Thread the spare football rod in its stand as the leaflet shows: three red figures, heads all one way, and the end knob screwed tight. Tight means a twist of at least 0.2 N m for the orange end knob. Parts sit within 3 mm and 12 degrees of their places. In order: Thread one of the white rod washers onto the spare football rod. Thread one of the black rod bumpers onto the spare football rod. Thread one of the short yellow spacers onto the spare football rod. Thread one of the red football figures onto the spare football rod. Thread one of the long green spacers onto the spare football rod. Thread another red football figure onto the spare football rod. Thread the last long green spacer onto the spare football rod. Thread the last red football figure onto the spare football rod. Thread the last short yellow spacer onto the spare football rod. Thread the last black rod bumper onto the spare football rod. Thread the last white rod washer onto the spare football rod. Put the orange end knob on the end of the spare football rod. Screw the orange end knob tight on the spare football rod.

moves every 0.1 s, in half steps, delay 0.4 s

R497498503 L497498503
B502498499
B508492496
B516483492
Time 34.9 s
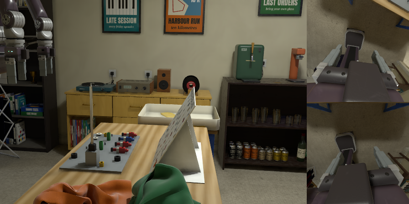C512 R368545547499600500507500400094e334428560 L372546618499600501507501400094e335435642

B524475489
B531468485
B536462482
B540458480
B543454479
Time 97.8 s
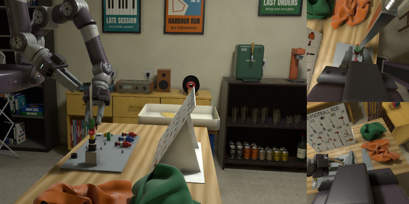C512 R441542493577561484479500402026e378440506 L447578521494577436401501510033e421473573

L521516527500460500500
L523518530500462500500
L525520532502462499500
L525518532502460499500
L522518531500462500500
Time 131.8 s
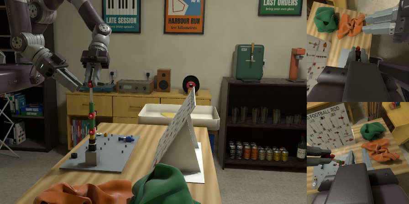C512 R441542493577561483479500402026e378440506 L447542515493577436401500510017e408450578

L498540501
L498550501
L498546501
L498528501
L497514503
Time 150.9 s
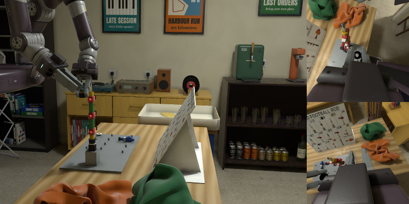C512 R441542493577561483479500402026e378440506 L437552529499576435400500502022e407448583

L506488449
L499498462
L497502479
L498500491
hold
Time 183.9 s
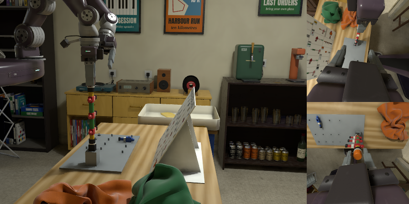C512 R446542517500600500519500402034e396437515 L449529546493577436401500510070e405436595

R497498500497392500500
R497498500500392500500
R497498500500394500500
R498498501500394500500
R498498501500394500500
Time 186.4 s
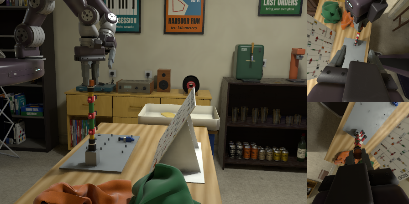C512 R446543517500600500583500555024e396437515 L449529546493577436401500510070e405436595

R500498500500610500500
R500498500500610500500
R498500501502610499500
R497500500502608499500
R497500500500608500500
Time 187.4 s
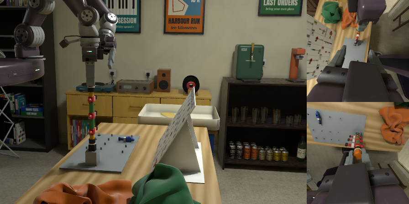C512 R446543517500600500508500400024e396437515 L449529546493577436401500510070e405436595

R498500501502610499500
R500500500502610499500
R500498500502608499500
R500498500502610499500
R498500501502610499500
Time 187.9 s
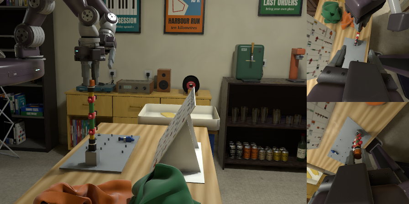C512 R446543517500600500418500442024e396437515 L449529546493577436401500510070e405436595

R497500500500610500500
R497500500500602500500
R497500500500564500500
R497498500500522500500
hold
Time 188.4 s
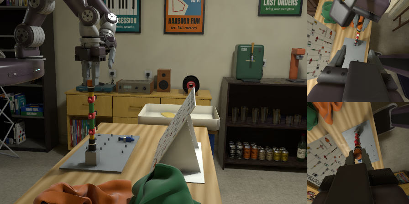C512 R446543517500600500409499542024e396438515 L449529546493577436401500510070e405436595

hold
R498498501500500500515
R498498501500500500510
hold
R497500500
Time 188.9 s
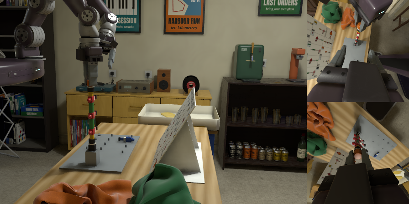C512 R446543517500600500439500580024e396438515 L449529546493577436401500510070e405436595

R497500500499476498500
R497498500499432498500
R497498500500400500500
R497498500500392500500
R498498501500390500500
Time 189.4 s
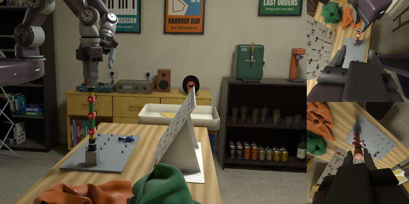C512 R446543517500600500439499580034e396438515 L449529546493577436401500510070e405436595

R498498501500390500500
R497500500500392500500
R497498500500390500500
R497498500499390498500
R497498500499390498500
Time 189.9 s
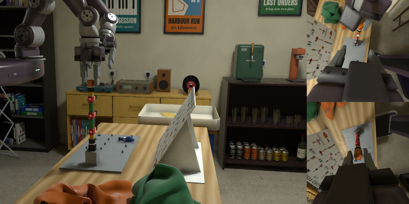C512 R446543517500600500400500507034e396438515 L449529546493577436401500510070e405436595

R497500500500390500500
R498498501500392500500e508496501 Le502504499
R498498501500392500500
R498498501499390498500
R497500500499390498500
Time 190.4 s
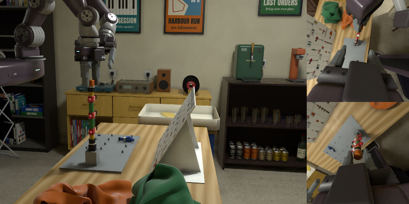C512 R446543517500600500443500418034e395438515 L449529546493577436401500510070e405436595

R497498500497390500500
R497498500498390501500
R497498500500392500500
R497498500500392500500
R497498500499392498500
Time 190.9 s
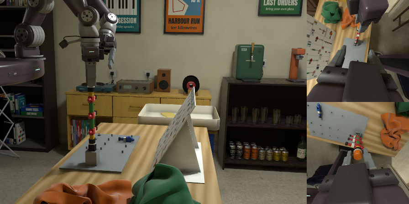C512 R446543517500600500542500409034e396437515 L449529546493577436401500510070e405436595

R498498501499390498500
R498498501500390500500
R497498500500390500500
R497500500500392500500
R497498500499390498500
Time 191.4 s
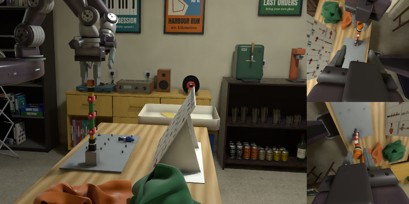C512 R446543517500600500599500489034e396437515 L449529546493577436401500510070e405436595

R498498501499390498500
R498498501500416500500
R497498500500460500500
R497498500502490499500
hold
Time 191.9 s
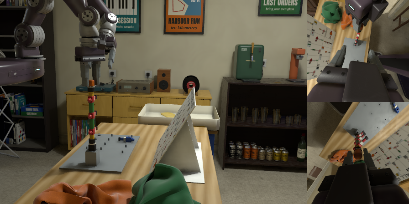C512 R446543517500600500560500580034e396437515 L449529546493577436401500510070e405436595

R497500500500500500480
hold
hold
hold
R497498500500524500500
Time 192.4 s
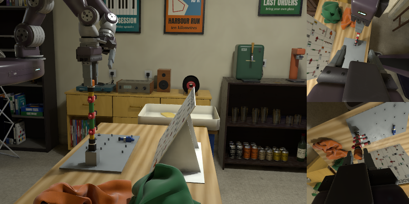C512 R446543517500600500525500597034e396437515 L449529546493577436401500510070e405436595

R497498500500566500500
R497498500500594500500
R498498501500602500500
R498498501500604500500
R498498501500604500500
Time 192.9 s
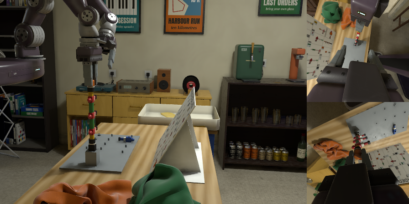C512 R446543517500600500532500595024e396437515 L449529546493577436401500510070e405436595

R497498500502604499500
R497498500502604499500
R500498500502604499500
R500498500500604500500
R498498501500604500500
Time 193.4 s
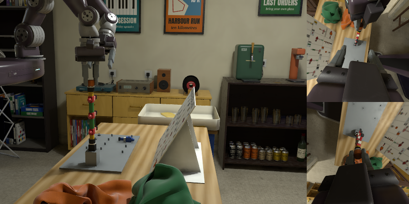C512 R446543517500600500595500530024e396437515 L449529546493577436401500510070e405436595

R498498501502604499500
R498498501502604499500
R497498500500604500500
R497498500500604500500
R498498501500604500500
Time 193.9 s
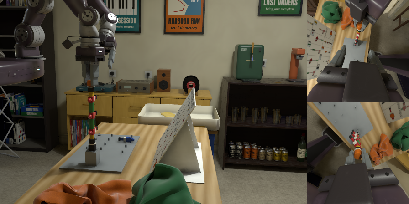C512 R446543517500600500578500438024e396437515 L449529546493577436401500510070e405436595

R498498501502604499500
R497498500502604499500
R497498500503604500500
R498498501503604500500
R498498501502604499500
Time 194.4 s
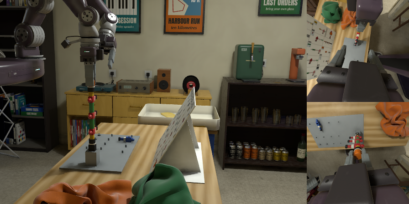C512 R446543517500600500492500400024e396437515 L449529546493577436401500510070e405436595

R498498501502604499500
R497498500502604499500
R497498500500604500500
R498498501500604500500
R498498501500604500500
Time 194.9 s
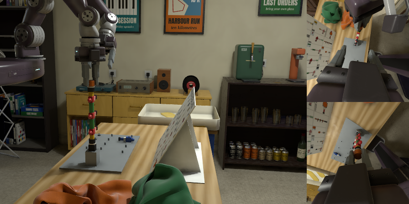C512 R446543517500600500413500451024e396438515 L449529546493577436401500510070e405436595

R497498500500604500500
R497498500500604500500
R497498500500580500500
R497498500500538500500
hold
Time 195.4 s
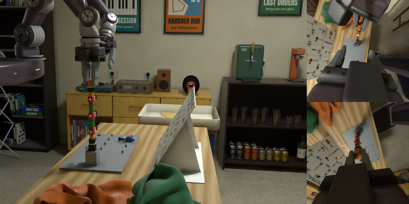C512 R446543517499600500411499546024e396438515 L449529546493577436401500510070e405436595

hold
R498498501500500500514
R498498501500500500510
hold
hold
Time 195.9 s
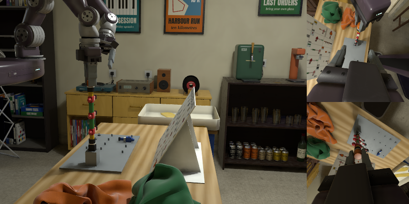C512 R446543517500600500449500586024e396438515 L449529546493577436401500510070e405436595

R497498500499494498500
R497498500499456498500
R497498500500418500500
R497500500500400500500
R497500500500396500500
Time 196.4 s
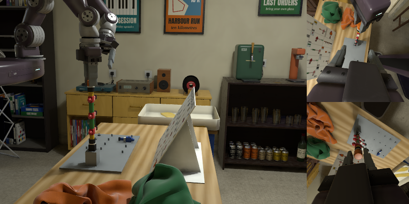C512 R446543517500600500449500586034e396438515 L449529546493577436401500510070e405436595

R498498501500396500500
R498498501500396500500
R497498500500396500500
R497498500500396500500
R497498500500396500500
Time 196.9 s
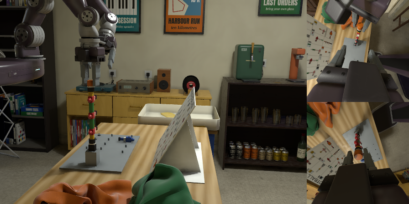C512 R446543517500600500405500532034e396438515 L449529546493577436401500510070e405436595

R498498501500398500500
R498498501499396498500
R497500500499396498500
R497498500500396500500
R497498500500396500500
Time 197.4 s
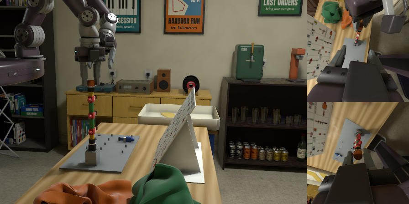C512 R446543517500600500421500439034e396438515 L449529546493577436401500510070e405436595

R498498501500396500500
R498498501499396498500
R498498501499396498500
R497498500500396500500
R497498500500396500500
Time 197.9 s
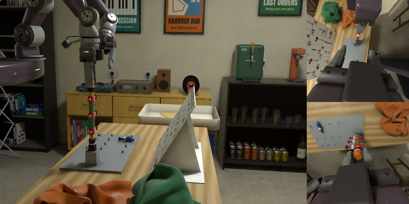C512 R446543517500600500507500400034e396438515 L449529546493577436401500510070e405436595

R497498500499398498500
R498498501499396498500
R498498501499396498500
R497498500499396498500
R497498500500396500500
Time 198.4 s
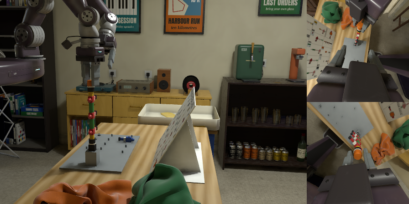C512 R446543517500600501587501450034e396438515 L449529546493577436401500510070e405436595

R497498500500396500500
R497500500499396498500
R497500500499396498500
R498498501500404500500
R498498501500440500500
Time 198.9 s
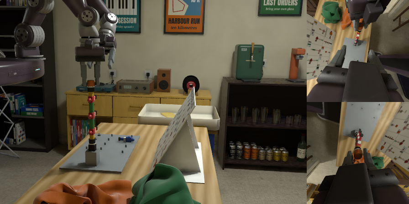C512 R446543517500600500590500545034e396438515 L449529546493577436401500510070e405436595

R497498500
hold
R497498500500500500480
hold
hold
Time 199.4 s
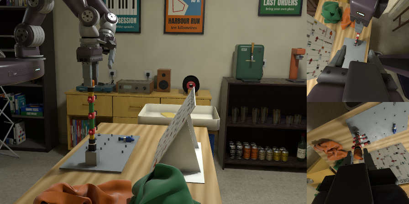C512 R446543517500600500526500597034e396438515 L449529546493577436401500510070e405436595

hold
R497498500500508500500
R497498500500546500500
R497498500500586500500
R498498501500602500500
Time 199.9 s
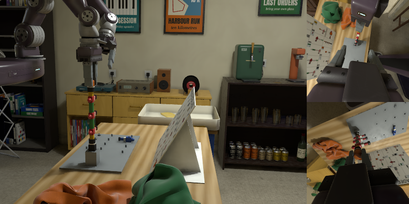C512 R446543517500600500525500597024e396438515 L449529546493577436401500510070e405436595

R498498501500604500500
R498498501500606500500
R498498501502606499500
R498498501502606499500
R498498501502606499500
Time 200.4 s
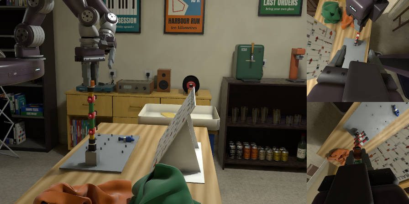C512 R446543517500600500570500571024e396438515 L449529546493577436401500510070e405436595

R498498501502606499500
R498498501500606500500
R498498501500606500500
R498498501502606499500
R497498500502606499500
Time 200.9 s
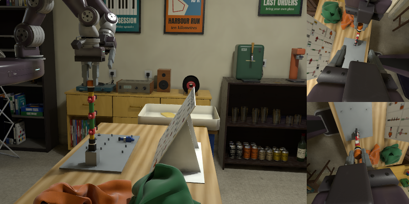C512 R446543517500600500598500479024e396438515 L449529546493577436401500510070e405436595

R499498498502608499500
R500498500501608502500
R498498501501606502500
R498498501502604499500
R498498501502606499500
